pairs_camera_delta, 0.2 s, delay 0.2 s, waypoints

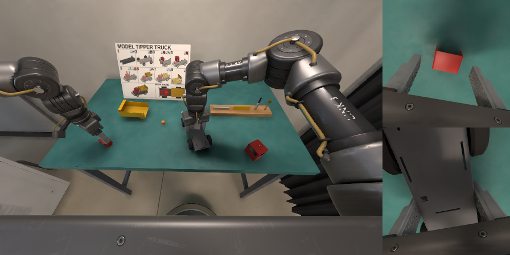R 20 13 630, 1 62 79, -96 21 -16, 70. L -400 41 562, 1 62 79, -86 -40 32, 72. Base. Head 0 52. Camera 532, 0 -62 -79

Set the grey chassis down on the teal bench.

R: position x=+0 y=+0 z=-1 rotation rx=+0.0 ry=+0.1 rz=-0.1 grip=-10 | L: position x=-1 y=+7 z=+7 rotation rx=-0.5 ry=-0.4 rz=+0.1 | base forward=+0 left=+0 turn_left=+0.0
